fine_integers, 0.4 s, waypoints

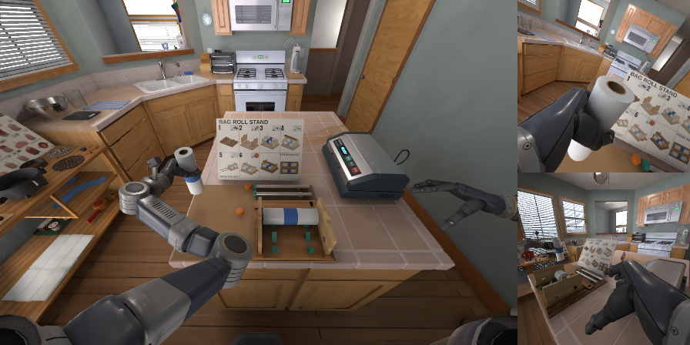R 429 -500 1123, -2 77 -64, 84 36 41, 96, tips 15 -12 123, 20 103 125, 4 106 125, -13 106 122, -29 104 102. L 628 242 1106, 54 -71 -46, -83 -55 -11, 36, tips 15 -21 124, 21 -71 124, 4 -74 125, -13 -79 121, -28 -80 109. Base. Head 0 41. Camera 118 -2 1533, 75 0 -66, 0 -100 0
42891,-49968,112254,-11888,-22216,-10227,9600,1515,-1238,12292,2048,10255,12522,423,10638,12545,-1295,10621,12212,-2856,10421,10190,62751,24151,110560,20660,-11886,13363,3621,1503,-2123,12362,2097,-7081,12439,379,-7407,12504,-1254,-7908,12139,-2781,-8021,10922,0,0,0,9,7214

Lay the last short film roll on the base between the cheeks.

42876,-49987,112279,-11892,-22224,-10223,9600,1523,-1186,12338,2058,10584,12393,429,10658,12542,-1290,10641,12207,-2846,10426,10185,54636,21502,115173,22183,-15524,9715,2416,1399,-2600,12363,2093,-7220,12541,378,-7339,12496,-1175,-7556,12058,-2743,-7979,10935,0,-5,1,6,7200
